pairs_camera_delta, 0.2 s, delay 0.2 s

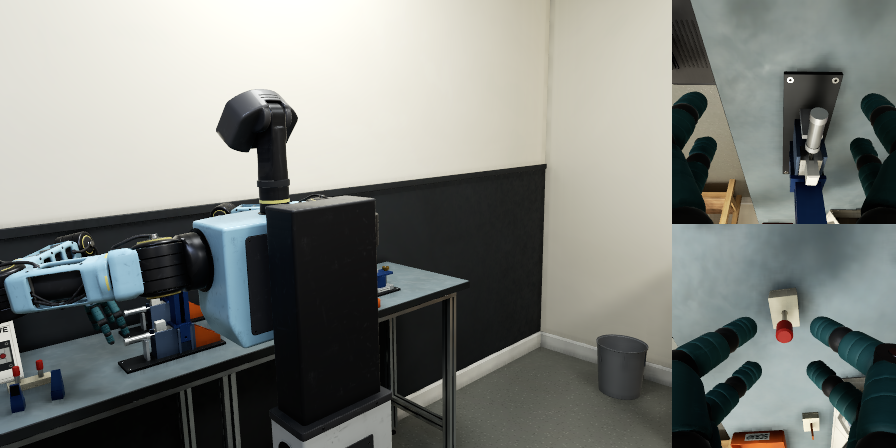R -308 188 1585, 11 97 21, -53 -11 84, 35, tips 19 -26 131, 19 26 130, -19 25 131, -19 -25 131. L -557 258 1273, 24 92 32, -63 -11 77, 105, tips 19 60 131, 19 -60 131, -19 -60 131, -19 60 131. Base. Camera 579, -4 -98 -17

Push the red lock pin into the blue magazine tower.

R: position x=+1 y=+37 z=+6 rotation rx=+0.4 ry=-0.5 rz=-0.4 grip=-2 thumb thumb_x=+0 thumb_y=+2 thumb_z=+0 index index_x=+0 index_y=-1 index_z=+1 middle middle_x=+0 middle_y=+0 middle_z=+1 ring ring_x=+0 ring_y=+0 ring_z=+1 | L: position x=+0 y=+0 z=+0 grip=-1 thumb thumb_x=+0 thumb_y=+0 thumb_z=+0 index index_x=+0 index_y=+0 index_z=+0 middle middle_x=+0 middle_y=+0 middle_z=+0 ring ring_x=+0 ring_y=+0 ring_z=+0 | base forward=+0 left=+0 turn_left=+0.0
